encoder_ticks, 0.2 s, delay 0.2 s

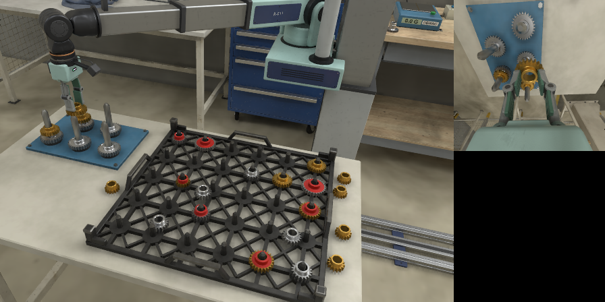R joints -50 94 221 222 0 -95 51, 623 695 188, 0 0 -100, 0 100 0, 31. Torso joints 655. Base. Camera -51 1482 736, 20 -77 -60, -96 -28 4
1474,3123,221,222,2050,973,2623,31,655,0,0,2048

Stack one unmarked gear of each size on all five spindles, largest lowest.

1497,3100,224,225,2047,997,2601,16,655,0,0,2048
